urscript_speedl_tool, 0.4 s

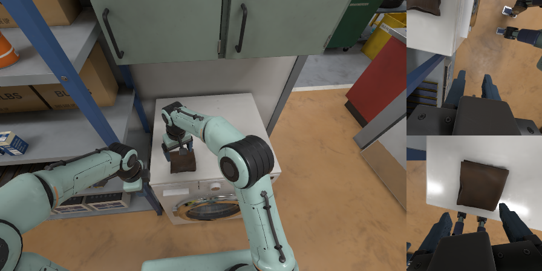R -102 651 405, -4 100 -3, 86 5 51, 88. L -221 650 253, -1 100 0, 13 0 -99, 32. Camera 767, 0 80 60, 100 0 0

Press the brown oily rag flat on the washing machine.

speedl(in_tool([-0.002, 0.002, -0.007, 0.00, 0.00, 0.00]), a=5) # right
rq_move(17) # right
speedl(in_tool([0.000, 0.000, 0.000, 0.00, 0.00, 0.00]), a=5) # left
rq_move(167) # left
